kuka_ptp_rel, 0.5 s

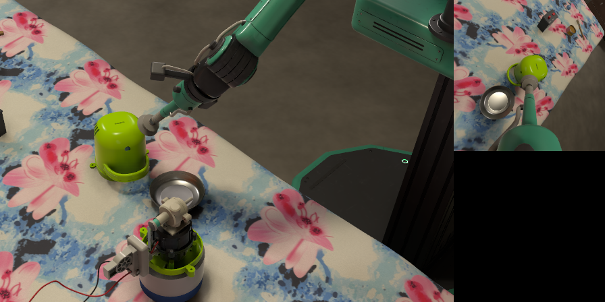R joints -80 44 53 35 -53 45 59, 315 558 139, 60 15 -79, 71 -55 43, 40. Torso joints 584. Camera -414 1194 976, 47 -56 -68, -73 -68 6

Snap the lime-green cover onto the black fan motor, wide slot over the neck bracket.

PTP_REL {A1 1.63, A2 8.13, A3 -1.26, A4 -5.69, A5 -6.38, A6 -0.37, A7 4.58}
GRIP(0.0)
